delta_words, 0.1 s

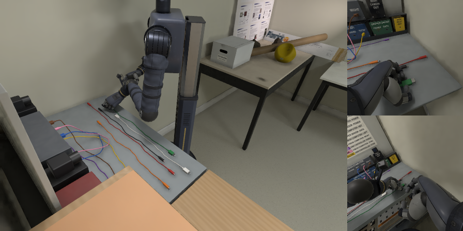R -250 684 1245, 4 50 -86, -100 0 -5, 13, tips 17 27 107, 17 67 108, 6 43 74, -10 40 66, -21 39 59. L -372 774 1132, -37 86 35, 69 0 72, 14, tips 17 -27 106, 17 -67 108, 6 -44 74, -10 -40 66, -21 -39 60. Base. Camera 786, 4 59 81, 100 -6 0

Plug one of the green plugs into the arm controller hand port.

R right 0t500500500i500500500m500501499r500500500l500500500 L down 5 near 1 open 1t500500500i500501500m500500500r500500500l500500500 B500500500
